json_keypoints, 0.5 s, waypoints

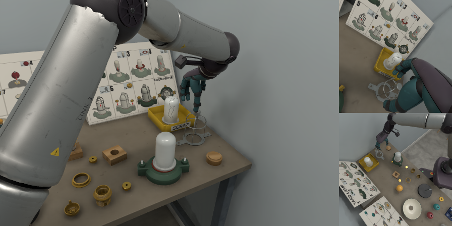R 676 -9 185, 0 0 -100, 64 77 0, 62, tips 15 7 125, 24 84 125, 6 84 125, -10 40 66, -22 39 60. Camera 6 -278 558, 77 39 -50, 48 -87 6
{"arm": {"points": [676.2, -8.6, 305.0, 650.0, -40.6, 185.1, 702.7, 22.4, 185.0], "thumb": [15.5, 6.7, 124.7], "index": [23.8, 83.6, 125.2], "middle": [6.0, 84.0, 125.4], "ring": [-9.9, 40.0, 65.7], "little": [-21.6, 39.4, 59.6]}}

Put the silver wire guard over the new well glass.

{"arm": {"points": [742.7, -10.7, 279.8, 724.8, -40.2, 159.8, 760.5, 18.6, 159.7], "thumb": [14.9, 14.0, 124.7], "index": [23.8, 77.7, 125.2], "middle": [6.0, 77.3, 125.4], "ring": [-9.9, 40.0, 65.8], "little": [-21.0, 39.2, 59.4]}}
